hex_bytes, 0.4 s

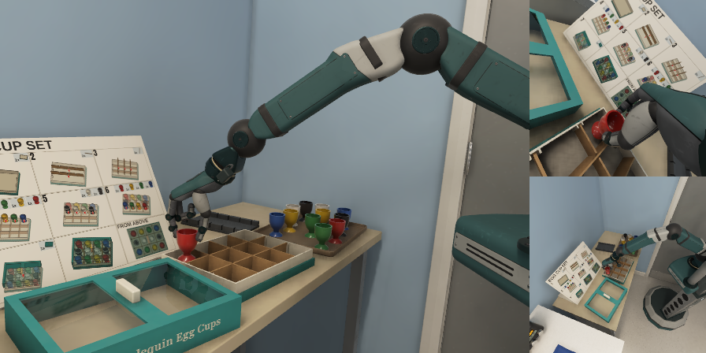R -145 269 839, 0 100 0, -96 0 29, 23, tips 16 20 124, 15 72 125, 6 45 63. Base. Camera 354, 1 16 99, 100 -6 0

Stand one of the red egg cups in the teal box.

80E8099088087FC803EA67E97FD800800800800800800800800800800
